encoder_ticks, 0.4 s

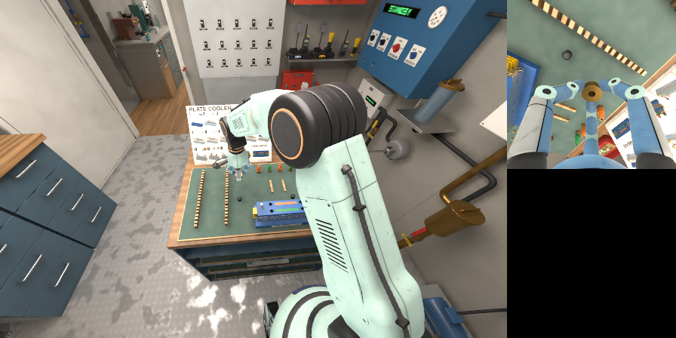R joints -24 37 87 -2 53 24, 516 230 111, 0 0 -100, 100 2 0, 25, tips 0 -20 146, 18 10 146, -18 10 146. Torso joints 321. Base. Head -5 49. Camera 46 204 680, 66 -5 -75, -8 -100 0
1775,2464,3034,2024,2650,2324,25,0,-20,146,18,10,146,-18,10,146,321,0,0,2048,1996,2601

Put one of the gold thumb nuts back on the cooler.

1777,2354,3134,2025,2663,2321,10,0,-4,139,-2,-2,135,3,-2,135,321,0,0,2048,1996,2601
